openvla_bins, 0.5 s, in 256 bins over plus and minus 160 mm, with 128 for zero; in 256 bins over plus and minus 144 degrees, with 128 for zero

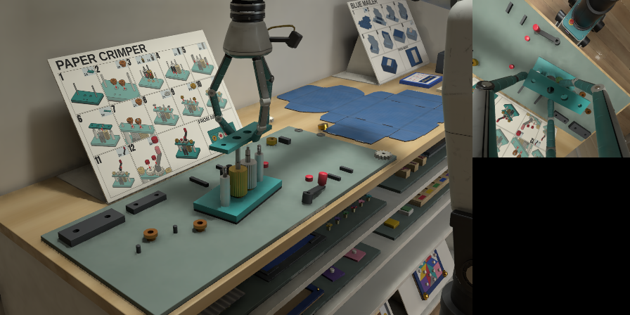R 21 -48 952, 1 92 40, -55 33 -77, 66, tips 0 -63 200, 23 12 199, -25 13 199. Base. Camera 485, -1 -92 -40

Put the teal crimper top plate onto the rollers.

129 134 132 129 128 128 75 128 128 128 128 128 128 128 128 128 128 128 128
